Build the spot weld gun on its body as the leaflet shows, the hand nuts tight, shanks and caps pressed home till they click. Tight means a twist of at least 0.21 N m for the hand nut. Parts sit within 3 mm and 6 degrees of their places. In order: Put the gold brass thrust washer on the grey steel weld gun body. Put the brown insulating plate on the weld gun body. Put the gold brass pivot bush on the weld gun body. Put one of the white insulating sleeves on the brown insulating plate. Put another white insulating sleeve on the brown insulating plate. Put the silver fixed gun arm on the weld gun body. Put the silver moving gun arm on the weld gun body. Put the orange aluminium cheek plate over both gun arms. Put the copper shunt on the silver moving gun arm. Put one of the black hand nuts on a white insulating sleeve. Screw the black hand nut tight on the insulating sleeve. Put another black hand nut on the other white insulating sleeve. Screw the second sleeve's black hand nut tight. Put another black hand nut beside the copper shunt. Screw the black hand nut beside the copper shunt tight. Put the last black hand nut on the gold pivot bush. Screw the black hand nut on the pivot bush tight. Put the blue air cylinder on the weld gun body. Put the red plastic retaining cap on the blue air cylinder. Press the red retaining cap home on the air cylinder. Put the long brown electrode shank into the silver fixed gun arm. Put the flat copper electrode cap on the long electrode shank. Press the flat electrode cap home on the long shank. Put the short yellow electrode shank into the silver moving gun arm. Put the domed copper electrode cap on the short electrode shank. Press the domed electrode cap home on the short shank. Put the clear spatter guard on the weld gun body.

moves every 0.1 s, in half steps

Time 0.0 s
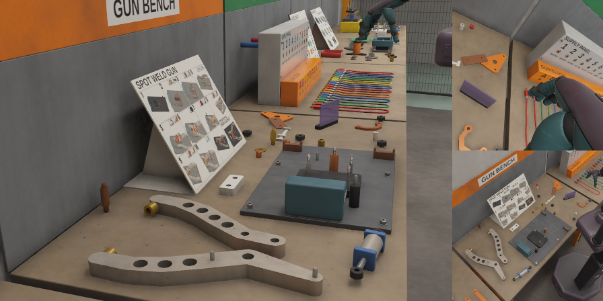C518 R622542665500600500426500567096t515488623i521606624m504606625r487607622l472604602e645419599

R503498499
B502498505
B507494517
B513487533
B519482547
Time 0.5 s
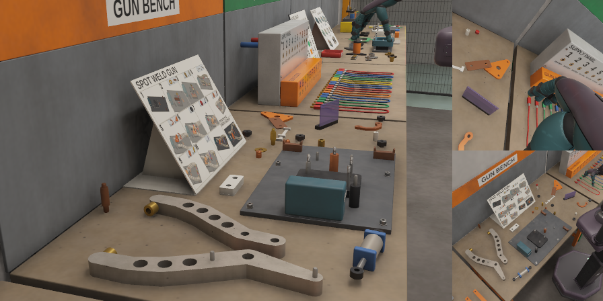C518 R615542666500600500421500562096t515488623i521606624m504606625r487607622l472604602e643419601

B523478558
B526476565
B527475567
B526476565
R501500498 B523479558
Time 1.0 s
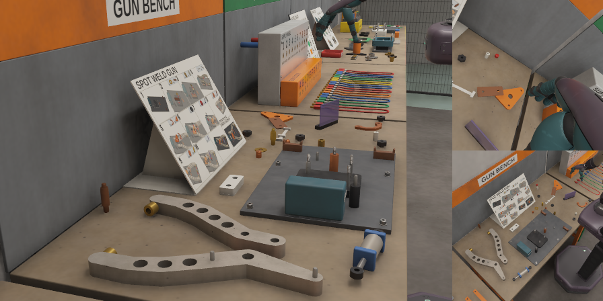C518 R588542668500600500409500541096t515488623i521606624m504606625r487607622l472604602e632419611

B519483547
B513488533
B507494517
hold
hold
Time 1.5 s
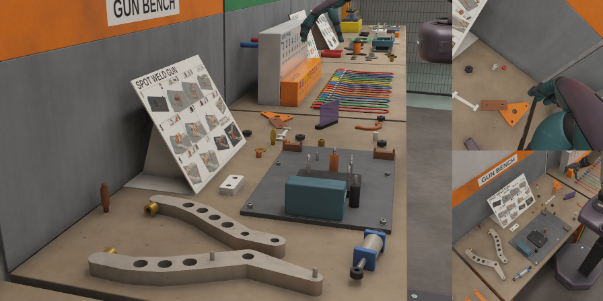C518 R578542667500600500406500533096t515488623i521606624m504606625r487607622l472604602e626419614

hold
hold
hold
Rm500498500
Ri498500500m500481499r500489501l500498501
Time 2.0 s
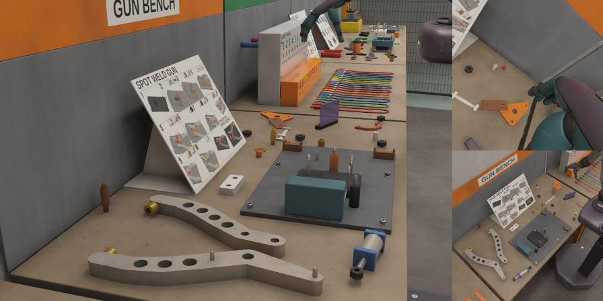C518 R578542667500600500406500533096t515488623i521606624m504606625r487607622l472604602e625419614

Ri496500500m500456485r500458494l502476507
Ri495500500m502444462r502436467l506446496
Rm502458456r503448447l507438468
Ri498500500m502482468r502476456l504462454
Rl502488463
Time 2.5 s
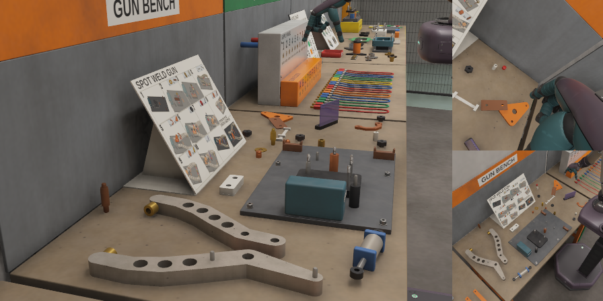C518 R578542667500600500406500533071t515488623i516604624m506544580r490539572l478538570e625419614

Rm500499494l500500484
Rt500501500i500499500m500500496r500501495l501500494
R501490498t500511501i500489501
R498476495t500514501i500488501m500500498
R490476487500498500500t500514499i499485495
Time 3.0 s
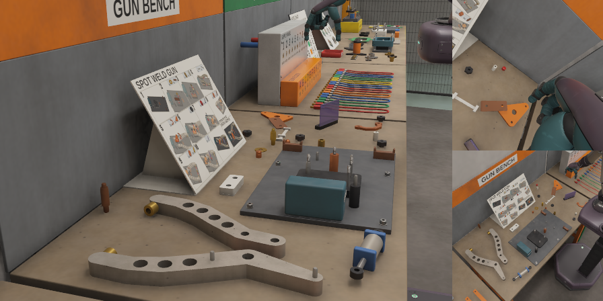C518 R578541666500600500406500533058t515497624i516596625m506544575r490540566l479539559e626418613

R483492475497496501500t500511493i500486488
R468520459497494501500t500513485i500486483
R452550446497492501500t500511485i500495491
R441572435497490501500t500504491i500497494
R436586428495490502500t500503497i501497498
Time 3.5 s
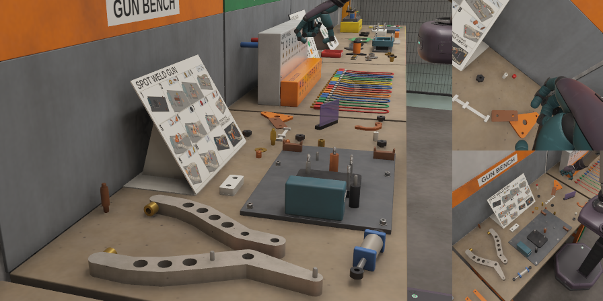C518 R571546658500600498404500529031t515515609i515579610m506544574r490540566l479539559e622420613

R434590423495490502500t499502498i500498498
R432592422495490502500t500502498i500500499
R431592419497488503500
R433592420497488503500
R432590422497488503500e397576476
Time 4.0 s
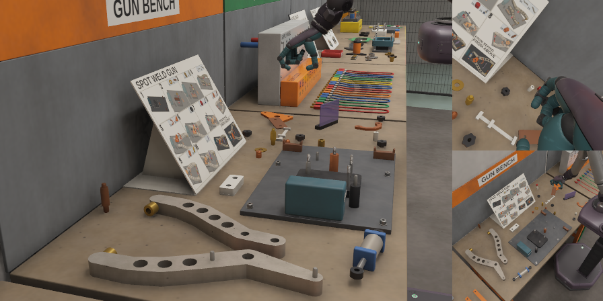C518 R555566641499600494402500520029t516517607i516577607m506544574r490540566l479539559e603431615

R432592422495490502500e400580469
R430592421494490504500
R430592421494488504500
R432592422497488503500
R432590422497488503500
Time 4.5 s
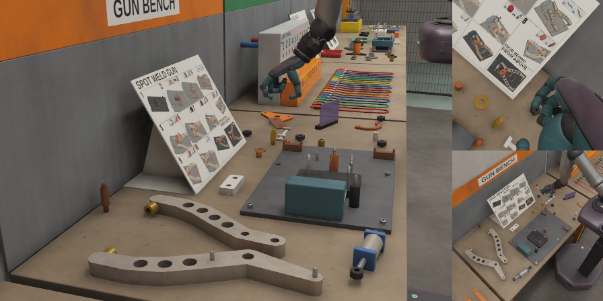C518 R542583627499600491401500513029t516517607i516577607m506544574r490540566l479539559e585448609

R434592423497490503500
R438592427497490503500
R452588441497492503500
R467582461
R483562479
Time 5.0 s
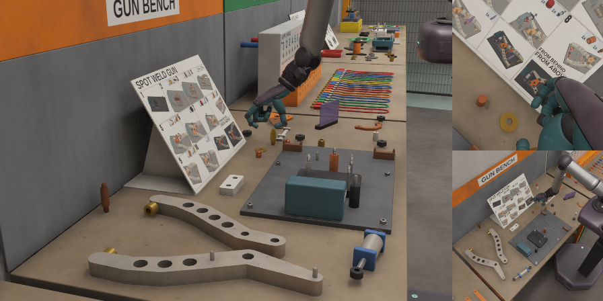C518 R530601613498599489400499507029t516517607i516577607m506544574r490540566l479539559e573466604

hold
hold
hold
R502500501
Re499504497
hold
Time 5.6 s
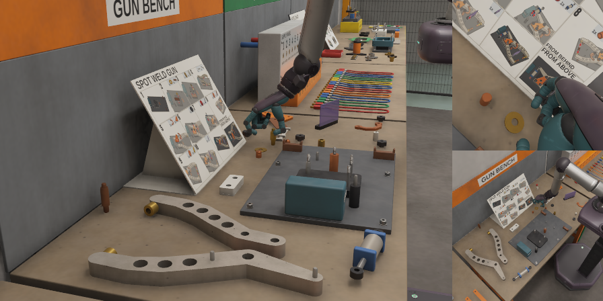C518 R529606612498599488400499507029t516517607i516577607m506544574r490540566l479539559e572470603

hold
R502500501
R496512498
R491526496
R485536494497500501500
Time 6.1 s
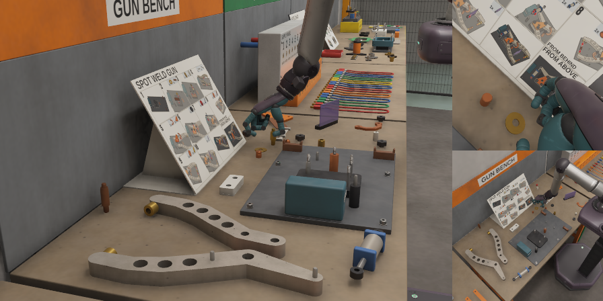C518 R529607612498599488400498507029t516517607i516577607m506544574r490540566l479539559e571472602

R485540494
R489536495
R495532498500500500500
R501528498
R502524501e493524490
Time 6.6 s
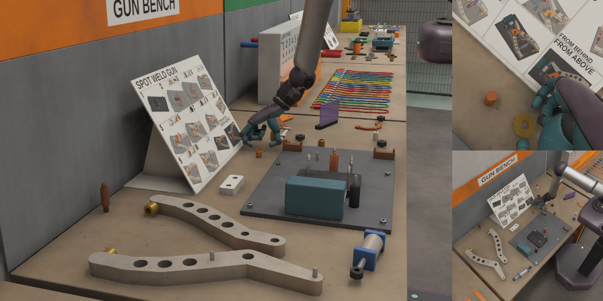C518 R526615611498599488400498507029t516517607i516577607m506544574r490540566l479539559e569479602

hold
R502508501
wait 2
Rt501500500
hold
Rt501505500i500495500
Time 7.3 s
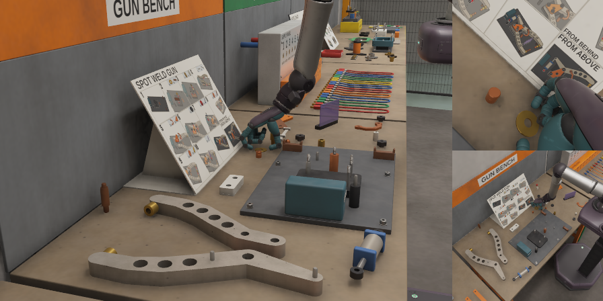C518 R526617611498599488400499507029t516517607i516577607m506544574r490540566l479539559e568481601

R502500501
Ri501495500
Rt501503500i501495500
Ri500495500
Rt500502500i500495500
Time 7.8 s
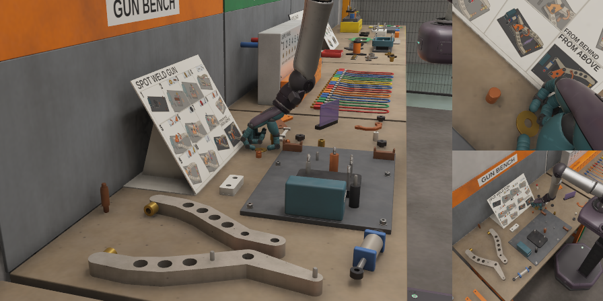C518 R526617610498599488400499507020t517522606i517570607m506544574r490540566l479539559e568481601

Rt500502500i500495500
Rt499500500i500499500
Rt500502499i501497499m500500498r500500498l500501499
Rt500503499i501497498m500500497r500500497l500500497
Rt501505499i501495498m500500497
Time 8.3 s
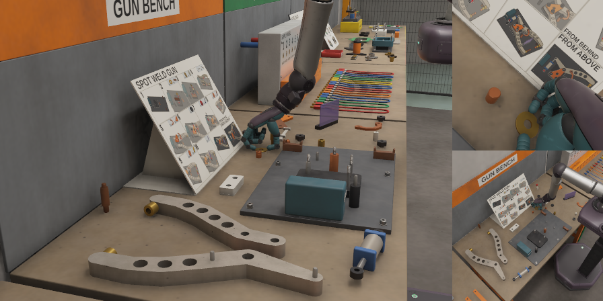C518 R526617610498599488400499507019t517522607i517569608m506544572r490540565l479539558e568481601

Rt500504499m500500497r500500497l501500497
Rm500500497r500500497
Rm500500497l501501498
Rm500500497r500500497l500501498
hold
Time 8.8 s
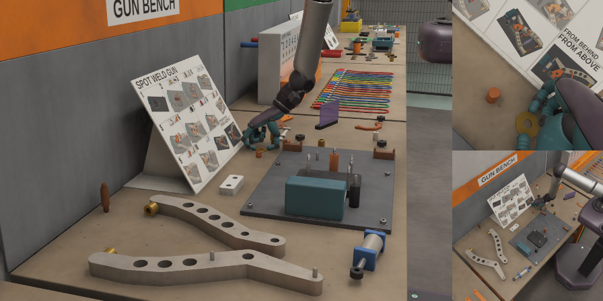C518 R526617611498599488400499507018t517523607i517569608m506544567r490540560l479540554e568481601

Rm500500497r500501497l500501498
R502498501
R502492501
R502480501
R502460501m500501499r500501499
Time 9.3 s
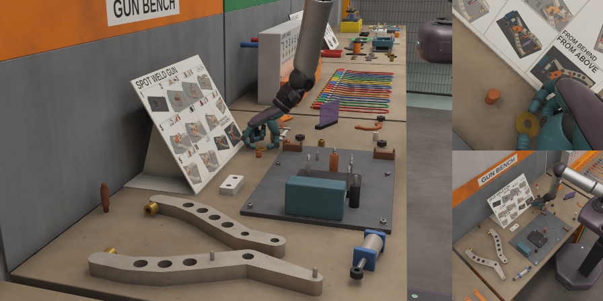C518 R526616610498599488400499507018t517523607i517569608m506544565r490541558l479541552e569481601

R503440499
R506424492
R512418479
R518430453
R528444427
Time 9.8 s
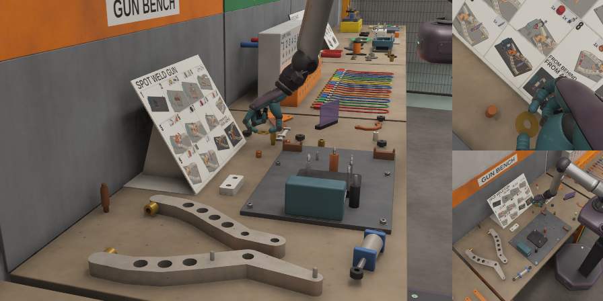C518 R528602606497599488400498507019t517523607i517569608m506545564r490542557l479541552e572467599

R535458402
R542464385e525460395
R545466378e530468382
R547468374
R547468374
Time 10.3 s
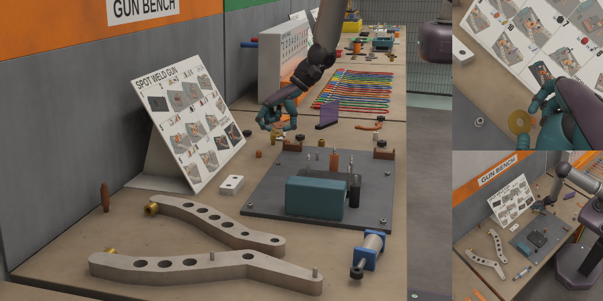C518 R535595585498599488400498507017t517524607i518567607m506545564r490542557l479541552e578459579

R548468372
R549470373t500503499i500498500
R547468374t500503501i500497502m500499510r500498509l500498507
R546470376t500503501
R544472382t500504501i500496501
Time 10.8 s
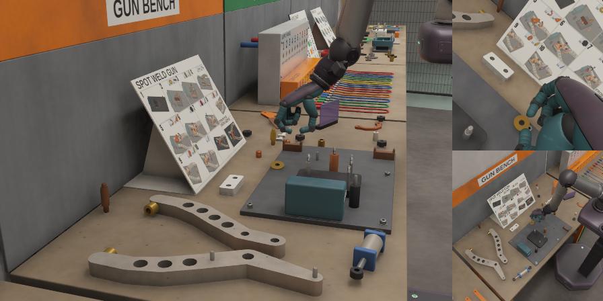C518 R544589557498599488400498507008t517529607i518561608m506543573r490540565l479539559e590453557

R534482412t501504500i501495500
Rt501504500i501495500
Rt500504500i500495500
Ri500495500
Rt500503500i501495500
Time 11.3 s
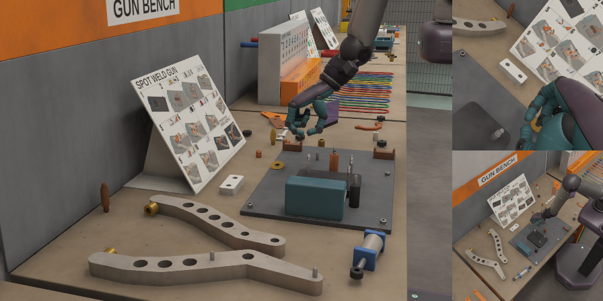C518 R548587549498599488400499507000t517535607i519554608m506543574r490540566l479539559e597452548

Rt500503500
R501490503t500489499i498516499
R499478506501502498500t498482501i497525500
R491476516503506497500i497522499
R482488525508512497500t498489501i498512499
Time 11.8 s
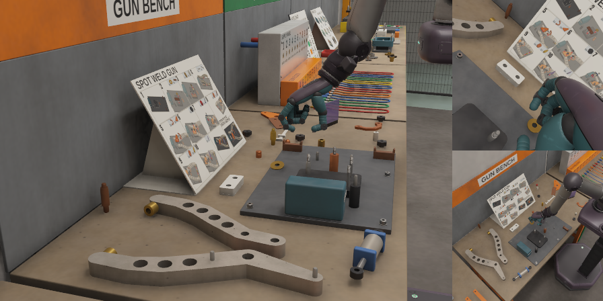C518 R547585550499599489400499508025t516520608i517575608m506544574r490540566l479539559e599450549

R469514541512518492500t499495499
R456542555517526490500t499498499
R446560568521530487500t501499499
R442572571521532487500t501500500
R452572560518526488500
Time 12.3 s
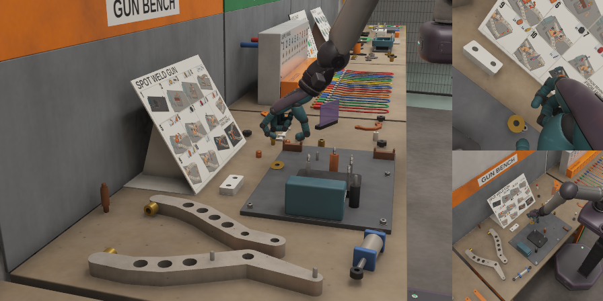C518 R537594562505600501404505527029t516516607i516578607m506544574r490540566l479539559e597460542

R468570543512518492500
R482556525508510497500
R494536513
hold
hold
